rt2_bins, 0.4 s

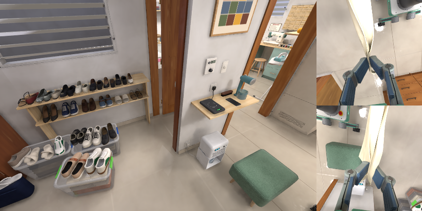R 420 -190 443, 0 0 -100, 100 0 0, 4. L 419 188 443, -1 0 -100, -100 1 1, 4. Base. Camera 1376 -322 1030, -28 -76 -58, -93 37 -3

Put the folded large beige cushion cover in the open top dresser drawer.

0 128 128 128 128 128 128 255 128 128 128 128 128 128 253 216 127 122
